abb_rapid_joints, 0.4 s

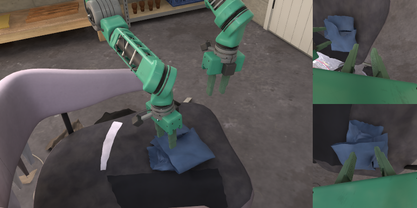R joints -25 24 8 55 148 107 48, 504 12 533, -2 4 -100, -84 -54 -1, 50. L joints -4 -39 77 60 47 -117 59, 412 178 632, 4 -14 -99, -26 96 -14, 34. Torso joints 106. Base. Camera 1064 -16 1171, -76 1 -65, 6 100 -7
T_ROB_R: MoveAbsJ [-25.1,24.4,8.5,55.0,148.5,106.6,48.4], vmax, fine, tool0;
T_ROB_R: g_MoveTo 50.4;
T_ROB_L: MoveAbsJ [-3.6,-39.4,77.1,60.0,46.8,-116.8,58.5], vmax, fine, tool0;
T_ROB_L: g_MoveTo 34.0;
Set_torso [106.1];
Set_base [0.0,0.0,0.0];

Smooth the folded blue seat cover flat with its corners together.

T_ROB_R: MoveAbsJ [-20.8,17.0,16.0,64.6,140.9,120.7,41.6], vmax, fine, tool0;
T_ROB_L: MoveAbsJ [-3.7,-39.5,77.1,60.1,46.7,-116.7,58.6], vmax, fine, tool0;
Set_base [0.1,0.0,0.0];
